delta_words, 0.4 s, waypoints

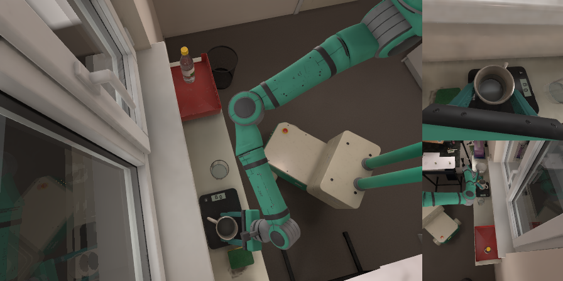R 47 903 -66, -61 80 0, 0 0 100, 80. Camera 1686, -1 95 31, 100 1 0

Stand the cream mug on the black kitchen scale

R right 0 tipaway 0 open 13
